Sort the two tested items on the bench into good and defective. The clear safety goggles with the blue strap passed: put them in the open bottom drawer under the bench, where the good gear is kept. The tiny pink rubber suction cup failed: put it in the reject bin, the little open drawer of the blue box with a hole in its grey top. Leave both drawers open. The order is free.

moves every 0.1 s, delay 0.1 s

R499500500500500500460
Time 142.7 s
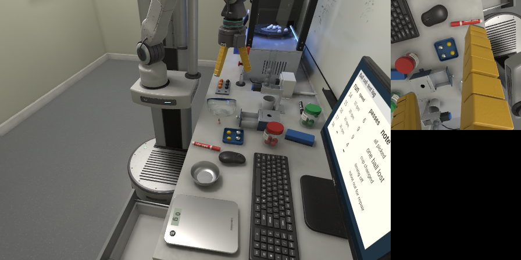C539 R533583435500600500402500520101e482516478

R499501501500500500460
R499502502500500500460
R499506505500500500460
R498512509500500500460
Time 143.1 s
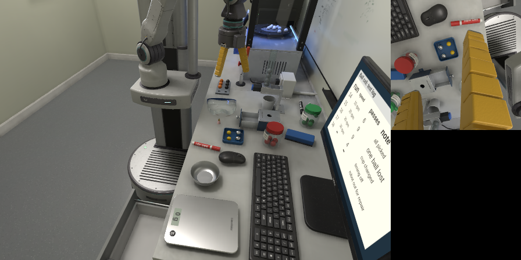C539 R533584436500600500402500520090e482516478

R499517513500500500460
R499522516500500500464
R499527520
R499530523
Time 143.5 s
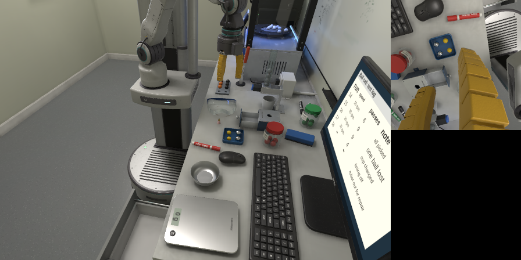C539 R533593442500600500402500520056e482515481

R499532524
R499533524
R499533524
R499533524
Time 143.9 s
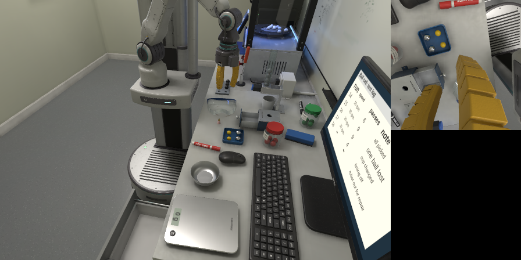C539 R533607453500600500402500520043e483514484

R499533524
R499533524
R499534522
R499536519
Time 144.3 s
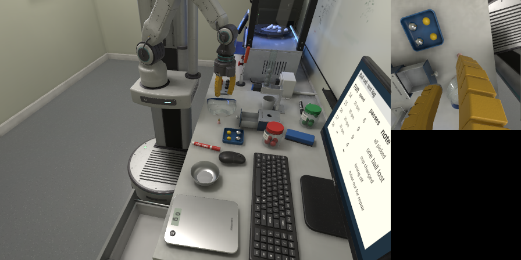C539 R533623464500600500402500520043e488516486

R499537516
R498538512
R498536508
R499534505
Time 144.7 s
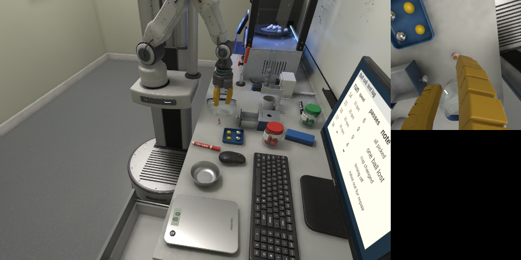C539 R532640471499600500402499520043e498522485

R500529503
R499523501
R499515499
R499509499
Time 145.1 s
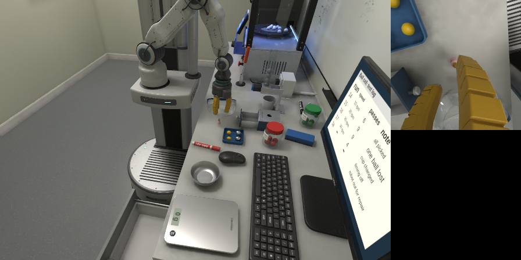C539 R533652472499600500402499520043e506530483

R499504499
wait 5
R499499499
hold
hold
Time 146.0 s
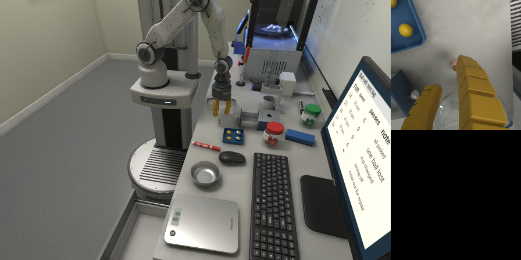C539 R533653472500600500402500520043e507531482

hold
R499501500
R499503500
R499507500
R499510499
R499513499
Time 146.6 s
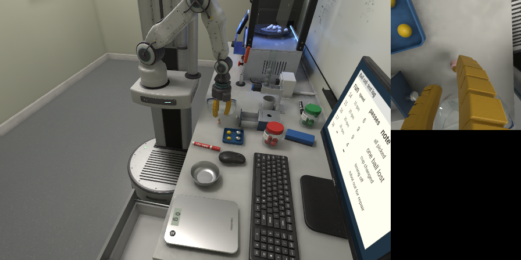C539 R533655472500600500402500520043e508532481

R499516499
R498517500
R499516500
R499514499
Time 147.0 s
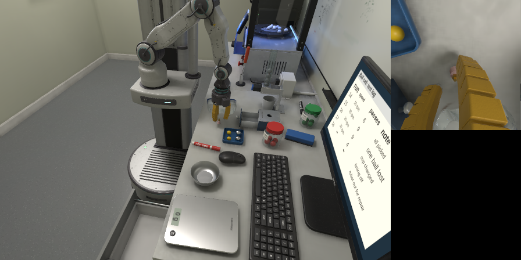C539 R532662472500600500402499520043e512538480

R500512499
R499508499
R499504499
hold
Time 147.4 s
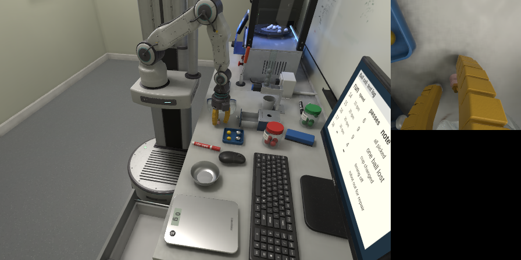C539 R533667471500600500402500520043e515542478

hold
hold
R499500500500500499466
hold
R499500500500500500500
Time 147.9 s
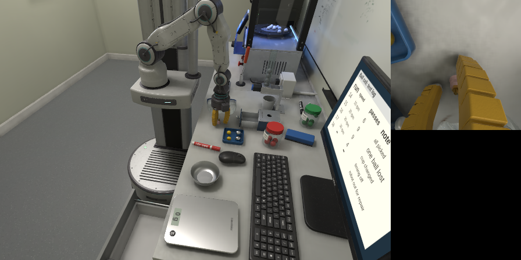C539 R532667471500600500402500520043e515542478

hold
hold
hold
hold
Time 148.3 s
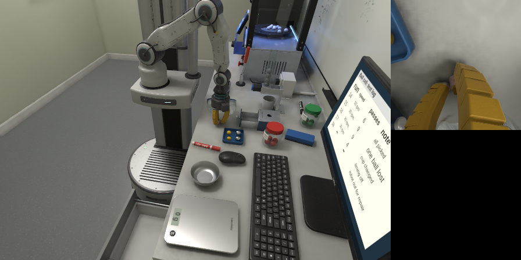C539 R532667471500600500402500520017e515542478

hold
R499500499500500500496
hold
R499500499500500500496
R499501499500500500504
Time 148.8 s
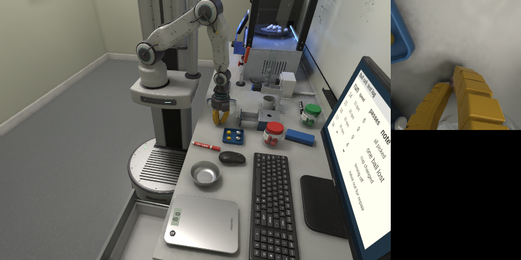C539 R532667471500600500402500520012e515542478

hold
R499502499
hold
R499503499
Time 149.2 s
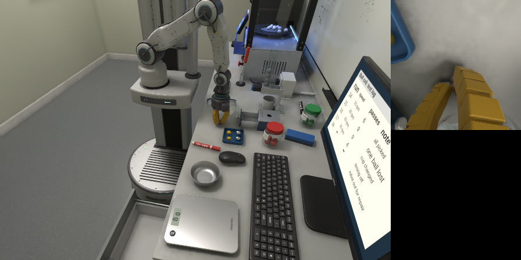C539 R533668471500600500402500520012e515543478

hold
hold
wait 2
R498501499
R498498499
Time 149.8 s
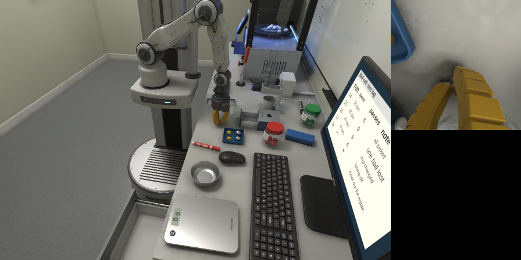C539 R533668471500600500402500520012e516543478

R498492499
R499486500
R499480500
R501475500
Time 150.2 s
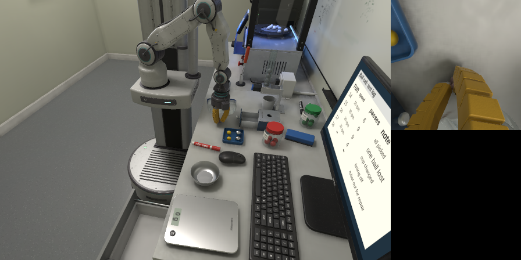C539 R532664471500600500402500520012e514540479

R504471499
R509471499
R518477500
R526483500
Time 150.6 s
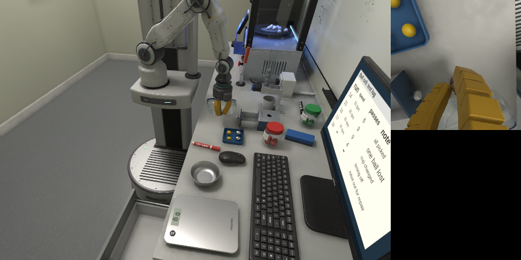C539 R535652471500600500402500520012e508531482

R530490499
R531496499
R532499499
R532500499
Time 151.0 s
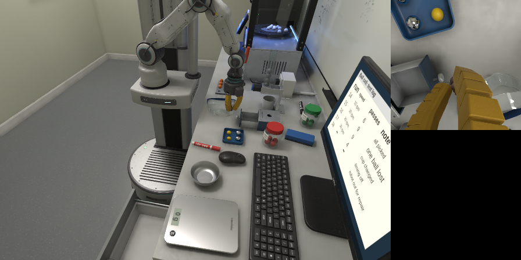C539 R548647471499600500402499520012e510533484

R532500499
R530501499
R526506499
R520512499
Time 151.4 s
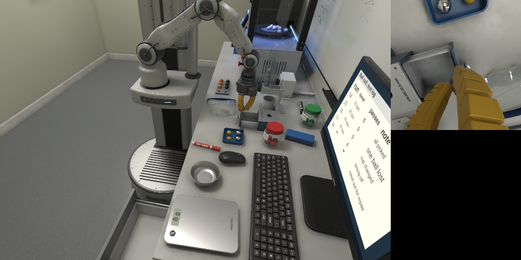C539 R562648471499600500402499520012e516540485

R511515499
R503514499
R499509500
R499505499
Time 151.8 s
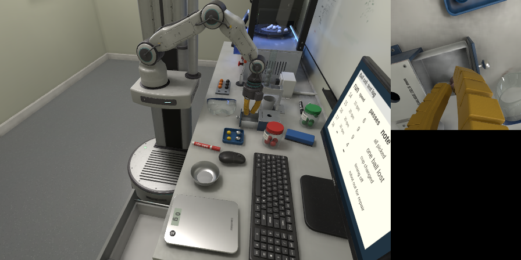C539 R568654471499600500402499520012e521547485

R499502499
hold
hold
R499501500
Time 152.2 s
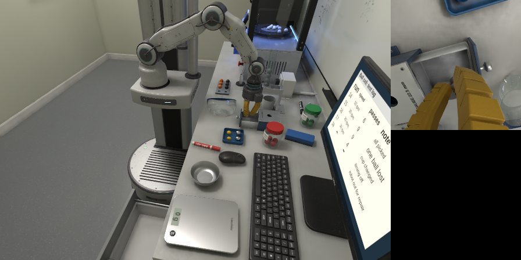C539 R568655471500600500402500520012e521548485

R499504500
R499509499
R500513499
R500514499
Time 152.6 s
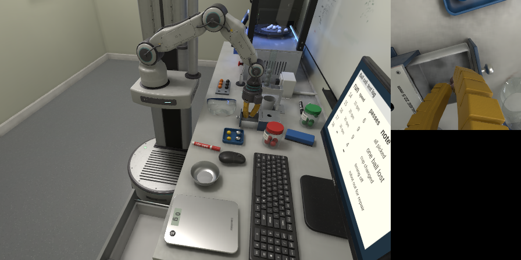C539 R568658471500600500402500520012e522550484

R499513499
R499509499
R500506499
hold
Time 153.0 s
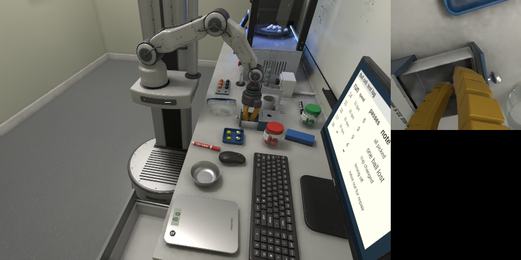C539 R568663471500600500402500520012e524554484

R499500500
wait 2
R499499499500500500515
R499499499500500500510
hold
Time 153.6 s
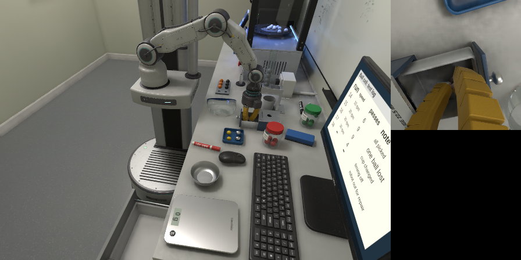C539 R568664471500600500402500520012e524554484

hold
hold
hold
hold
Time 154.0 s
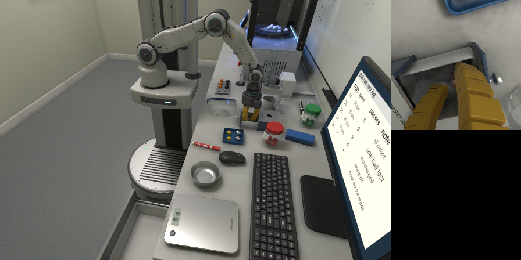C539 R569663471500600500402500520022e524554484

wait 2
R499496500
R499491500
R499483499
R498477499
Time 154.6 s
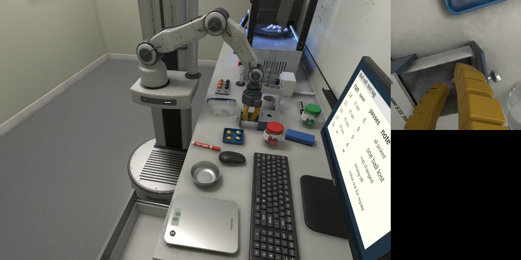C539 R569662471500600500402500520022e524553484

R498474499
R499475500
R499482500
R499489500
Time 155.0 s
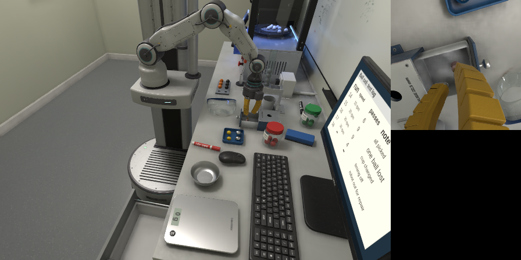C539 R568651471500600500402500520022e520546485

R499495499
R500498499
hold
hold
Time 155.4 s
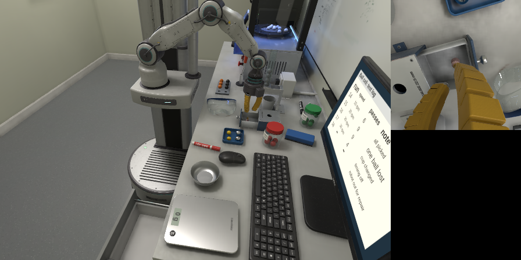C539 R568648471500600500402500520022e519544485

R498498500500500500540
R497496500500501500540
R495493502500502500540
R492490503500504500540
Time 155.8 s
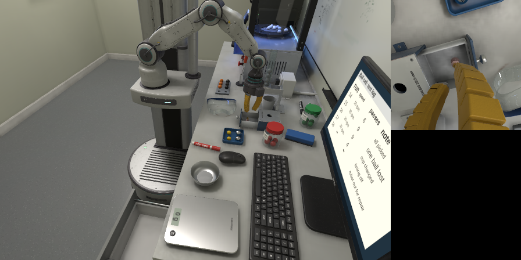C539 R568647471500600500402500521026e519544485

R489487505500505500540
R486485508500506500540
R481487511500507500536
R477490512500507500500
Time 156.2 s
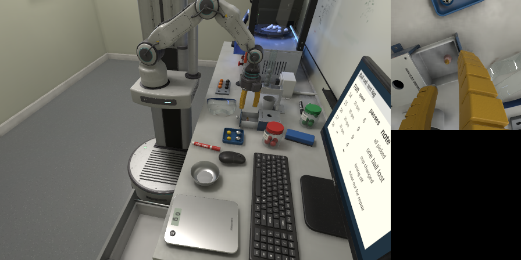C539 R564642474500600500404500528060e515538487

R475494513500507500500
R475497514500508500500
R475499514500508500500
R474500514500508500500
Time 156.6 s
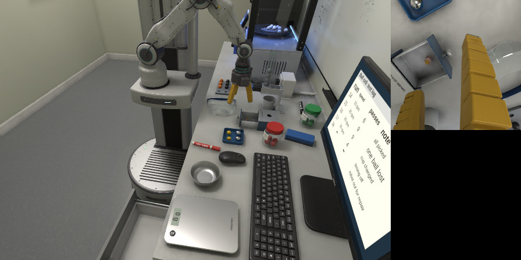C539 R554639480501600500408501539088e509530491

R474501515500508501500
R475502514500508501500
R478508512500507500500
R481516510500506500500
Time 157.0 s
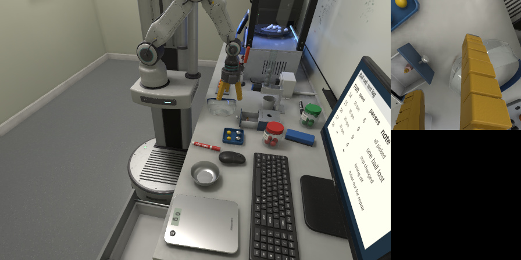C539 R543640486500600500414500550088e504525494

R488523506
R495526502
R498525500
R499522500
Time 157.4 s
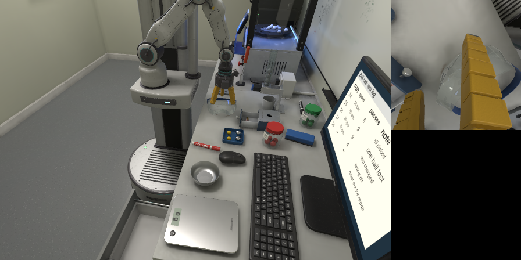C539 R538649489500600500416500555088e508529495

R499518500
R499514499
R499509499
R499504500
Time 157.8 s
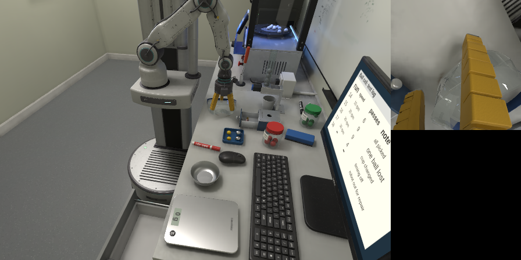C539 R537658489500600500416500555088e514535494

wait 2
R499500499
hold
R499500499500500500460
R499499499500500500460
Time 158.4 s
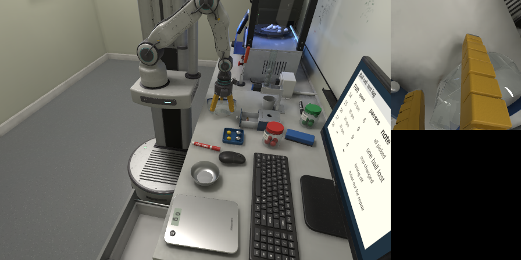C539 R537659490500600500416500555088e515536494

R499499500500500500460
hold
R499500499500500500460
R499500499500500500466
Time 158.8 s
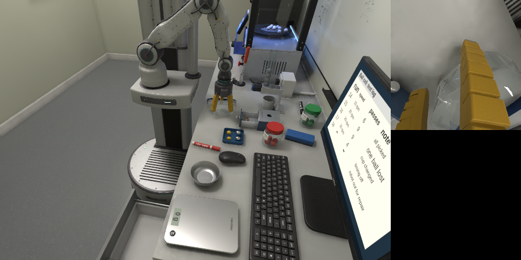C539 R537659490500600500416500555073e515535494

hold
hold
hold
hold
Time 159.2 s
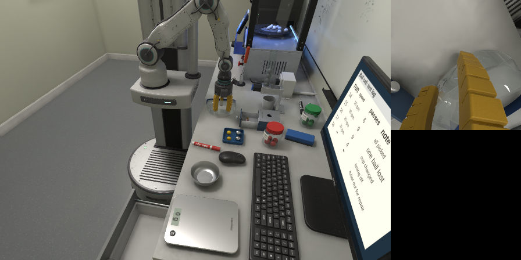C539 R537659490500600500416500555052e515535494

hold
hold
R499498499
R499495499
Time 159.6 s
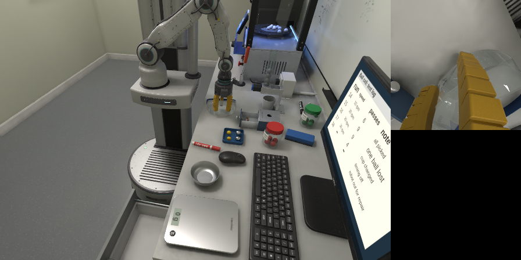C539 R537659490500600500416500555051e515535494

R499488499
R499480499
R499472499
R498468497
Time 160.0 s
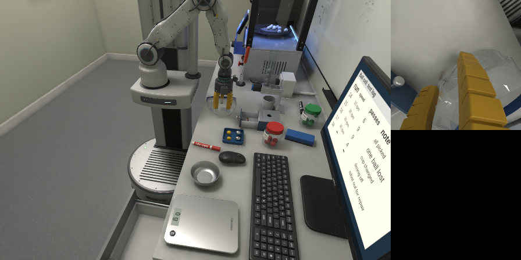C539 R537654489500600500416500555052e511532494

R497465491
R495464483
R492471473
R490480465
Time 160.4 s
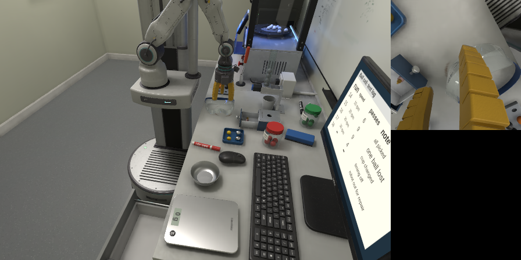C539 R536639486500600500416500555069e500522494

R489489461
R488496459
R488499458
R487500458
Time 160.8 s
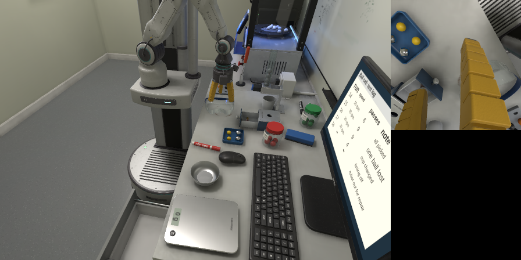C539 R532633469500600500416500555082e494520486

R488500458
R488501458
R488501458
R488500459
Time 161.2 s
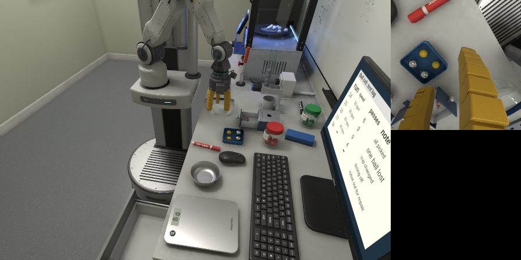C539 R527633450500600500416500555058e492522476

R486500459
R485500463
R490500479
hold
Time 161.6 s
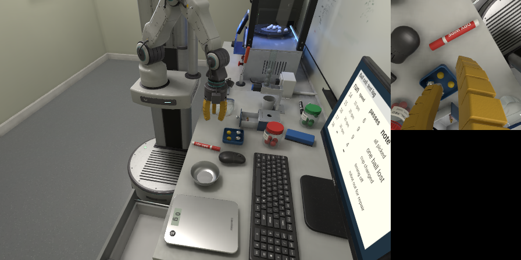C539 R521633433500600500416500555041e489525466

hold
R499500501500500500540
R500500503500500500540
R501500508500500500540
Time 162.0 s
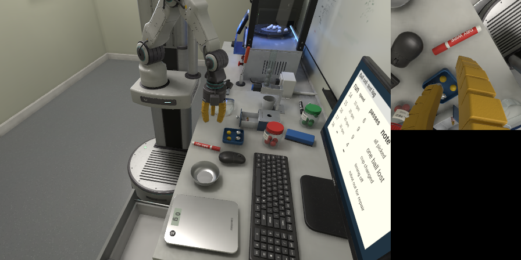C539 R521633431500600500416500555041e488525465

R503500513500500500540
R504501518500500500540
R505501522500501500540
R505501526500501500540
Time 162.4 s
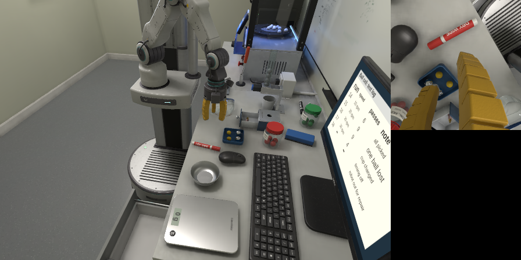C539 R522634437500600500416500555055e489524468

R506501528500500500537
R506501529
R506502529
R506502530500501500500
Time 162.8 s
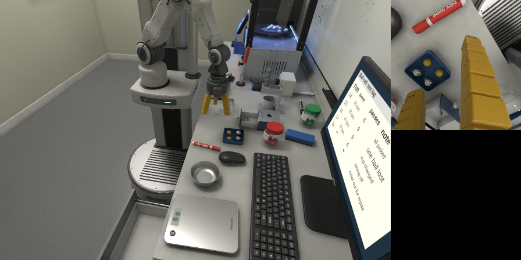C539 R525634449500600500417500555089e491522475

R507502530
R507502530
R507502529
R506502529
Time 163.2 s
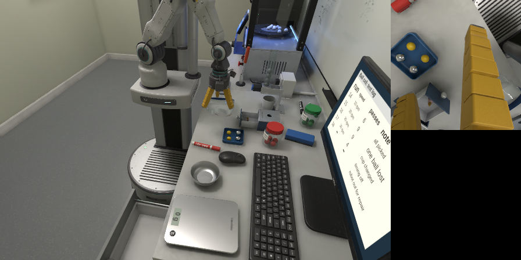C539 R528635463500600500417500556101e494521482

R506502529500501500500
R507502529
R507502529
R506504529
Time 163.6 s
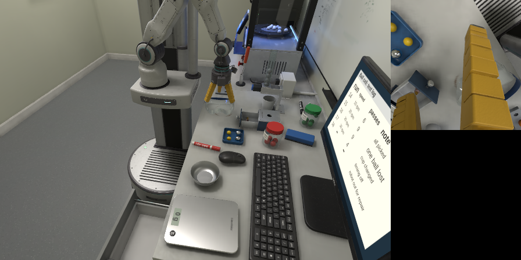C539 R532636476500600500418500557101e497520489

R506507527
R505514523
R503521517
R501527510
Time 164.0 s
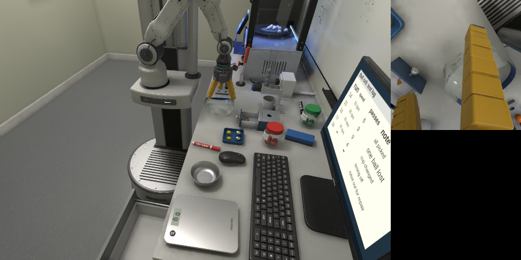C539 R535640488500600500418500557101e501522495

R499529503
R499530500
R499529499
R499526499
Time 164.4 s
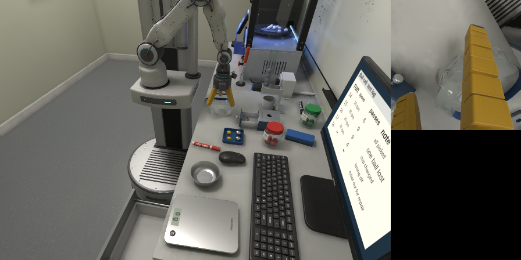C539 R535653491499600500418499557101e510530495

R499524499
R499520499
R499514499
R499508500
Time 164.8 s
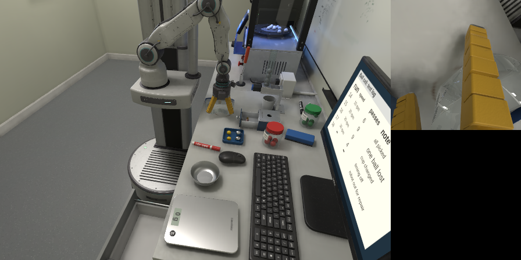C539 R535664491499600500418499557101e517539494

R499505500
hold
hold
hold
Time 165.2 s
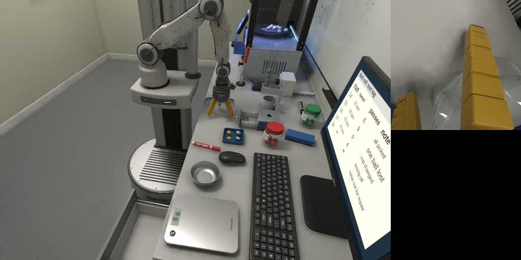C539 R535667491500600500418500557101e519541494

R499500499500500500460
R499500499500500500460
R499500500500500500460
hold
R499499500500500500460
R499499499500500500460
